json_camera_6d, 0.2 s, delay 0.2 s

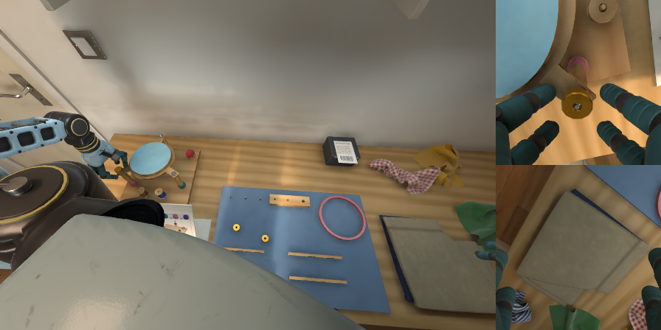R 542 227 365, 0 54 84, -52 -72 46, 112, tips 19 -66 131, 19 66 131, -19 66 131, -19 -66 131. L -475 13 674, -3 53 85, -35 79 -50, 35, tips 19 25 132, 19 -26 131, -19 -25 131, -19 25 131. Base. Head 29 57. Camera 713, 0 -54 -84
{"right": {"position": [0.542, 0.227, 0.365], "rotation": [-0.852, 0.442, -0.281, -0.523, -0.720, 0.456], "gripper": 0.112, "thumb": [0.019, -0.066, 0.131], "index": [0.019, 0.066, 0.131], "middle": [-0.019, 0.066, 0.131], "ring": [-0.019, -0.066, 0.131]}, "left": {"position": [-0.475, 0.013, 0.674], "rotation": [0.935, 0.317, -0.160, -0.354, 0.789, -0.503], "gripper": 0.035, "thumb": [0.019, 0.025, 0.132], "index": [0.019, -0.026, 0.131], "middle": [-0.019, -0.025, 0.131], "ring": [-0.019, 0.025, 0.131]}, "base": [0.000, 0.000, 0.000], "head": [0.500, 1.000]}

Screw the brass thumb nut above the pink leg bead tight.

{"right": {"position": [0.542, 0.226, 0.366], "rotation": [-0.852, 0.442, -0.280, -0.523, -0.721, 0.455], "gripper": 0.112, "thumb": [0.019, -0.066, 0.131], "index": [0.019, 0.066, 0.131], "middle": [-0.019, 0.066, 0.131], "ring": [-0.019, -0.066, 0.131]}, "left": {"position": [-0.484, 0.012, 0.676], "rotation": [0.944, 0.315, -0.102, -0.321, 0.796, -0.513], "gripper": 0.035, "thumb": [0.019, 0.025, 0.132], "index": [0.019, -0.025, 0.131], "middle": [-0.019, -0.025, 0.131], "ring": [-0.019, 0.025, 0.131]}, "base": [0.000, 0.000, 0.000], "head": [0.499, 0.998]}
